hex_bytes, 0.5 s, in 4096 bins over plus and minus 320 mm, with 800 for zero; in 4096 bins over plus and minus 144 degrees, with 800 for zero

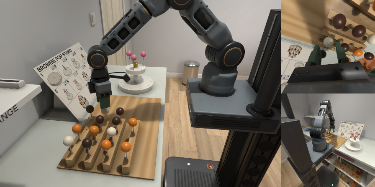R -156 394 610, -1 100 0, 43 0 -90, 42. Base. Camera 539, -1 50 86, 100 1 0

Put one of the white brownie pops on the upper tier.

8078068FB800800800AFA800800800
